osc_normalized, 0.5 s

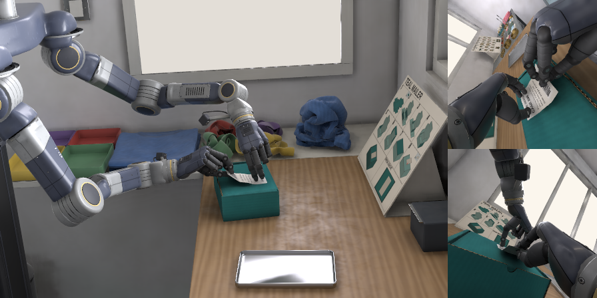R 542 124 103, 84 16 -51, 52 0 86, 0, tips 15 39 123, 23 48 125, 6 53 125, -10 43 56, -22 42 51. L 617 144 90, 27 0 -96, -25 97 -7, 31, tips 15 -24 124, 23 -70 125, 6 -70 125, -10 -40 66, -21 -39 60. Base. Camera 830 -1602 810, -16 93 -34, 99 15 -6

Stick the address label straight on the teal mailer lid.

[-0.001, -0.002, 0.001, 0.000, 0.000, 0.000, 1.00, 0.000, 0.000, 0.000, 0.004, 0.006, 0.000, 0.000, 0.000, 0.000, 0.000, 0.000, 0.000, 0.000, 0.000, 0.000, 0.000, 0.004, -0.041, 0.013, 0.001, -0.014, 0.35, 0.000, 0.000, 0.000, 0.000, 0.000, 0.000, 0.000, 0.000, 0.000, 0.000, 0.000, 0.000, 0.000, 0.000, 0.000, 0.000, 0.000, 0.000]
